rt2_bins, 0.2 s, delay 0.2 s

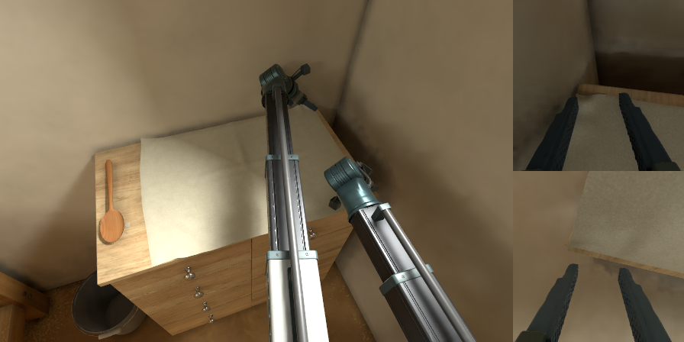R 671 183 920, 64 -30 -71, 43 90 1, 48. L 925 454 922, 60 -37 -70, -53 -85 0, 48. Camera 68 258 1624, 56 26 -79, 44 -90 1

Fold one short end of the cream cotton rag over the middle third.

0 128 127 128 128 128 128 102 128 128 128 128 128 128 101
